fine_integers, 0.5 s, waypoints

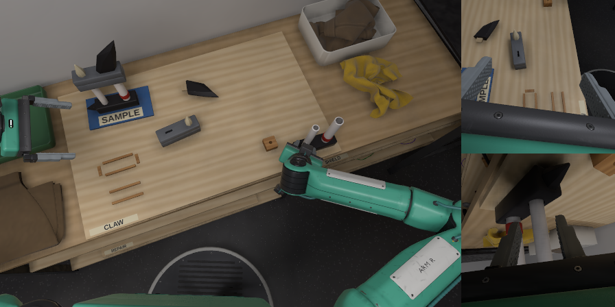R 556 -303 97, 64 -30 -70, 43 90 1, 43. L 487 291 347, 23 -76 -61, -97 -20 -12, 110. Base. Camera 213 -83 1002, 33 1 -94, 3 -100 0
55607,-30323,9728,5300,23016,-2057,4262,48733,29110,34668,18654,-16103,10263,11000,0,0,0

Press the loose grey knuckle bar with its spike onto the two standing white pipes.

54035,-24360,12693,6194,22681,1419,4762,48735,29123,34659,18649,-16093,10269,11000,0,16,-1
